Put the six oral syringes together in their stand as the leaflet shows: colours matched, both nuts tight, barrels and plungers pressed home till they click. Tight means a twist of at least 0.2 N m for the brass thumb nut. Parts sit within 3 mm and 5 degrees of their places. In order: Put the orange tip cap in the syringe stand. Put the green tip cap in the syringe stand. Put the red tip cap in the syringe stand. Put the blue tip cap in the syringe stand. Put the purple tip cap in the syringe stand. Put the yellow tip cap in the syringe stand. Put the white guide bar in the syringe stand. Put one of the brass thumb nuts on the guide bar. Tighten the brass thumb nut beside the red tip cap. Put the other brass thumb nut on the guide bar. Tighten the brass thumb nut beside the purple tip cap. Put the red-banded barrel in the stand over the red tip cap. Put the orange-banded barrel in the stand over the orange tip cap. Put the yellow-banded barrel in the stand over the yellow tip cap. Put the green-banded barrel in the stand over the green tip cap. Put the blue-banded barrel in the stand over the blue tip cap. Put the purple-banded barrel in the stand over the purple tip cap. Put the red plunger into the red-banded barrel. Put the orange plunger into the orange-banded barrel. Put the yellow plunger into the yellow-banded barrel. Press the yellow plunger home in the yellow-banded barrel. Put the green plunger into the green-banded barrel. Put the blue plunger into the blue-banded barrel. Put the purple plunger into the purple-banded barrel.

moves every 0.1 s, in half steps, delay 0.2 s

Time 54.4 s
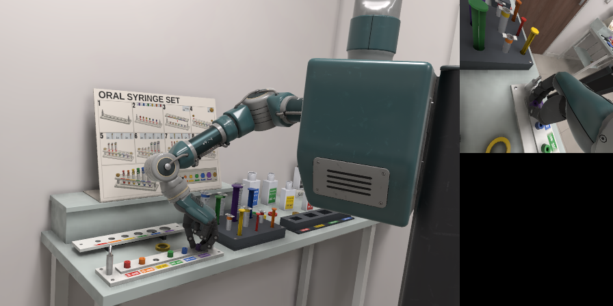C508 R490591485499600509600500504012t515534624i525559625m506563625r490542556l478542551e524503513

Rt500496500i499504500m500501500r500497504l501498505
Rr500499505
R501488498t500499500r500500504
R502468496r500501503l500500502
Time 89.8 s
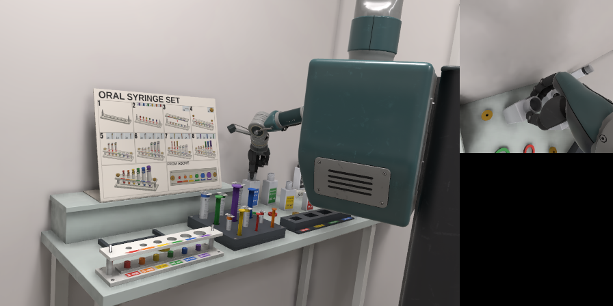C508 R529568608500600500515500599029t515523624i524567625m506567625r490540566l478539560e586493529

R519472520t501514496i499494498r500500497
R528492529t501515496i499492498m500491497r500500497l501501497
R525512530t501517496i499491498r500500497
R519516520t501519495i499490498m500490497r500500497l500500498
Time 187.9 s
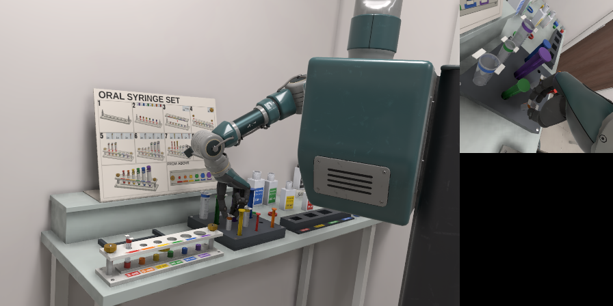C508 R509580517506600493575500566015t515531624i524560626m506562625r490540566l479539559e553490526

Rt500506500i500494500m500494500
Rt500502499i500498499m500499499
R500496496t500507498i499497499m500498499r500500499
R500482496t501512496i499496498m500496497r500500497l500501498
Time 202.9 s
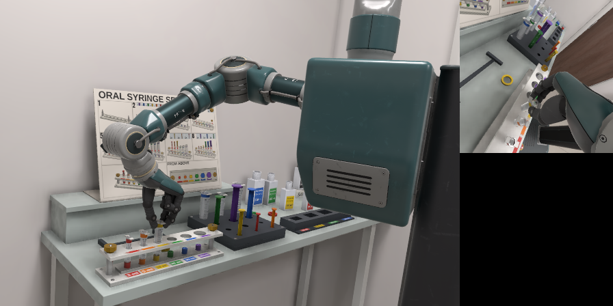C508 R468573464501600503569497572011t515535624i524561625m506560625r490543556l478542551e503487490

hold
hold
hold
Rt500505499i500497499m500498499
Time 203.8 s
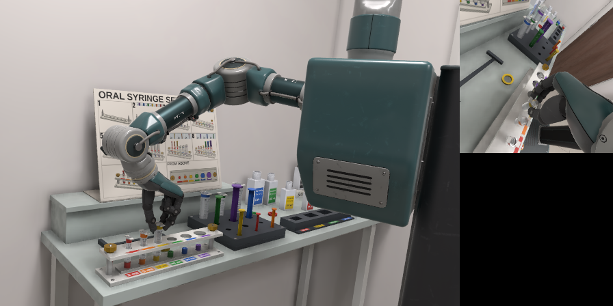C508 R468574464501600503569497572015t515533624i524563625m506561625r490543556l478542551e503487490

Rt500497500i500503500m500503500
Rt500497500i500501500m500503500r500500503l500499501
Rr500499504l501498505
Rr500498507l500499504
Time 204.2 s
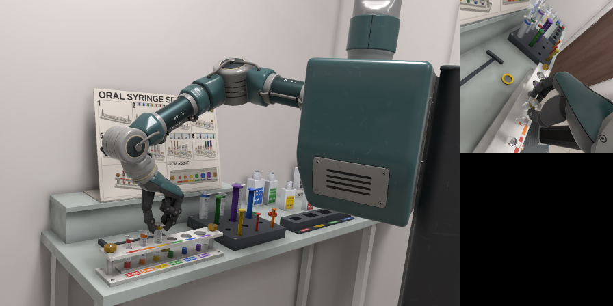C508 R468574464501600503569497572021t514530624i524565625m506565625r490543556l478541551e503487490

R501488498t501499500r500499504l500499503
R501470498r500501503l500500502
R507460513501498498500t500495500i500504500m500504500r500500502
R520464543499494497500r500500502l501500502
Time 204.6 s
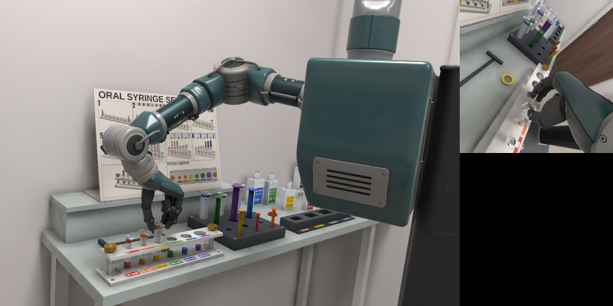C508 R468571464501600503569497572022t515529624i524565625m506566625r490541563l478540556e504485490

R533476573497490496500
R540484593496488495500r500500501l500500502
R544490599496488495500r500499501
R543492601496488495500e569480558
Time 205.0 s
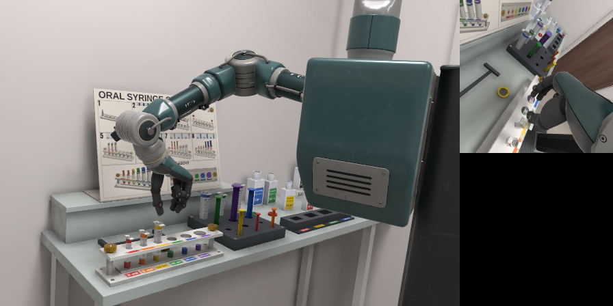C508 R475565481504600501564497577030t515524624i524569625m506570625r490541565l478540559e513480501

R544492599496488495500r500499501l501499501
R544490599497488494500
R544492599497488494500
R543492601497488496500
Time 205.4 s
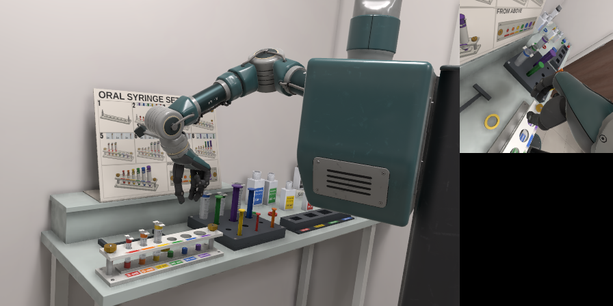C508 R483564500507600498558497582031t514524624i524569625m506570625r490540566l479539560e529477513

R543492601497488496500
R544490599497486496500
R544490599497486496500e574516531
R544490599498488495500
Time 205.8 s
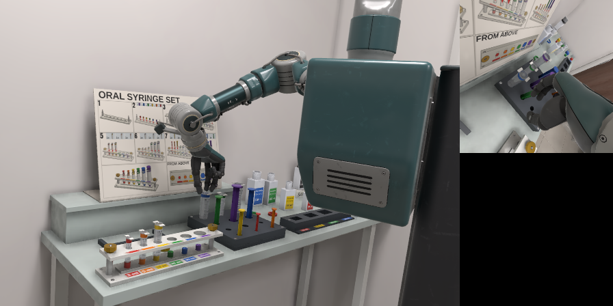C508 R493562525511599495548499588031t514524624i524569625m506570625r490540566l479539560e545476521

R544496599497488494500e569526524
R539502595497488496500e562530520
R533516573499492497500e542532514
R518526537501496498500e520534509
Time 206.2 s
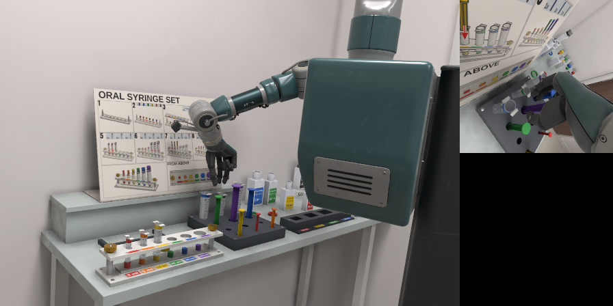C508 R501562543515599493542500591031t514524624i524569625m506570625r490540566l479539560e560481527

R508526511e508534507
R502512501e501516503
R501502498e502504501
hold
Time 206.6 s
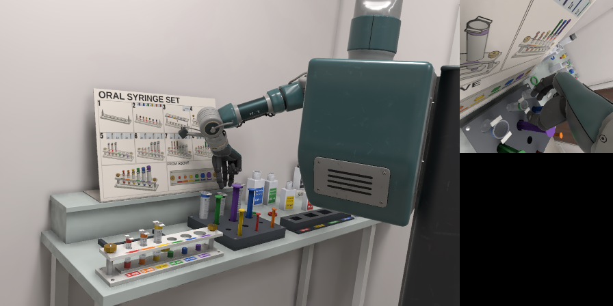C508 R503566549517598493540500592031t514524624i524569625m506570625r490540566l479539560e563486528

hold
R497510496500498500500
R497522496
R497528496
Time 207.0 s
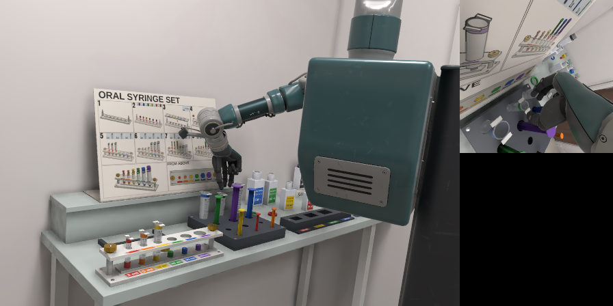C508 R503568549516598493539500592031t514524624i524569625m506570625r490540566l479539560e563487528

R496526498499500502500t501502500i500497500m500497500
R496522498t501504500i500495500m500495500
R499518497i500495500m500495500
R502510496t500503500i500495500m500495500
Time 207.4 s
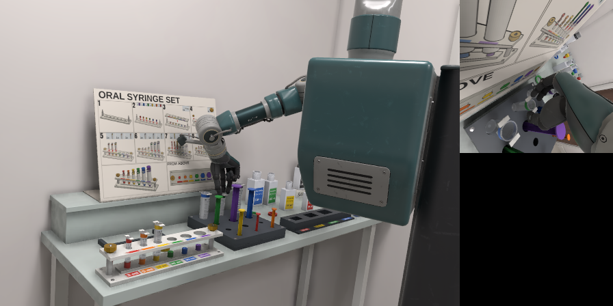C508 R502573549516598493539501592024t515527624i524565625m506566625r490540566l479539560e561489528

Rt500503500i500495500m500495500
Rt500503500i500495500m500495500
Rt500499500i499500500m500495500
Rm500495500
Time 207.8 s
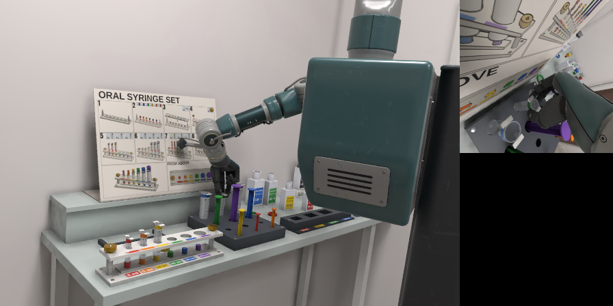C508 R503574549516599493539500592018t515528624i524562626m506561625r490540566l479539560e561490528

R499496497t500504499i499496499m500499499
R499480497t501511498i500494499m500499499r500501498l500500498
R500460496t500508499i500496499m500500499r500500497
R502436496t501508499i499496499m500498499r500500497l501500497
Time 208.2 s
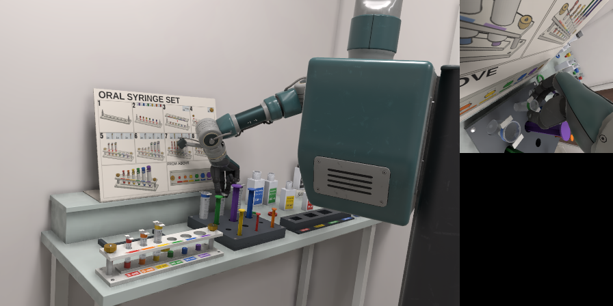C508 R502573549516598493539500592017t515528624i524561626m506559625r490540566l479539559e561489528

R502420496i499495498m500497498r500500497
R502404496t501507498r500500497l501501497
R499394490t501508498r500500497e515460494
R489402466t502509498r500500497l500500498e500458491
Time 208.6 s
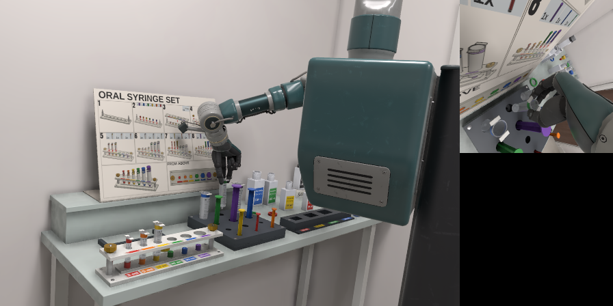C508 R502554549515599493539500592017t515529624i524560625m507559625r490540561l479539555e565483528

R478424436t502510498i499494499m499496499r500501497l500500498
R469458410t502510497l500500498
R464488396i499493498r500501498l500501498
R461512392
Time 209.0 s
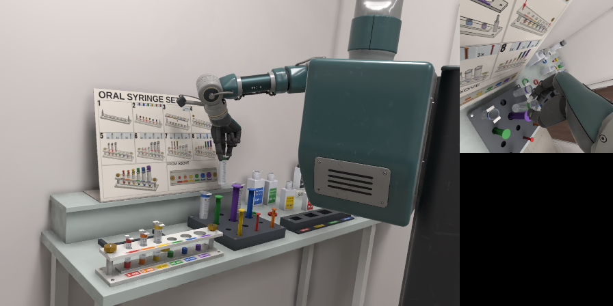C508 R498541535515599493539500592016t515529624i524561626m506559625r490541558l479540553e562476526

R463524393r499501499l500501499e429488479
R465528394e424480472
R466528392e423488469
R466528392498500499500i498494498r500501499l500501499e422504468
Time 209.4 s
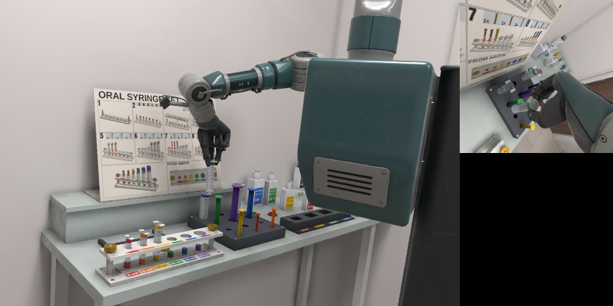C508 R490546513516599494539500592016t515529624i524560626m506559625r490542557l478541552e548473521

R463530393e420508463
R462530395e416494449
R464530396e419492444
R465528397
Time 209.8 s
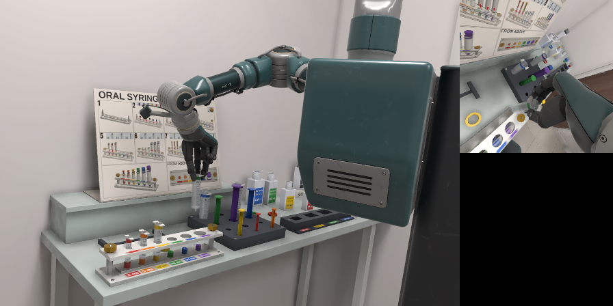C508 R483552493516598493539500592016t515529624i524560626m506559625r490542556l478542551e530473512

R468528405
R477524426
R484518450
R492510473
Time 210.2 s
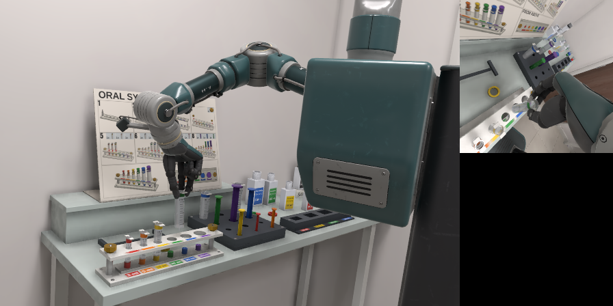C508 R476558473516598494539500592016t515529624i524560626m506559625r490542556l478542551e516475501

hold
hold
hold
R501498498499502502500
